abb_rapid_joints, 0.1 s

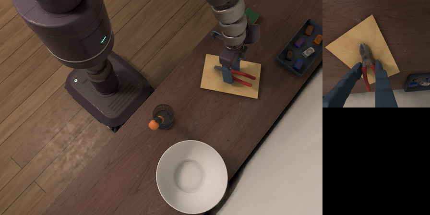R joints -33 22 3 20 -19 6 34, 624 305 35, 29 8 -95, -16 99 3, 45. Torso joints 280. Camera 675 -233 1036, -17 20 -96, 75 66 1
MoveAbsJ [-32.9,22.0,3.5,19.6,-19.2,6.3,34.4], vmax, fine, tool0;
g_MoveTo 45.3;
Set_torso [279.9];

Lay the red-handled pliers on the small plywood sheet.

MoveAbsJ [-32.6,22.1,3.2,19.8,-19.4,5.9,34.8], vmax, fine, tool0;
g_MoveTo 60.4;
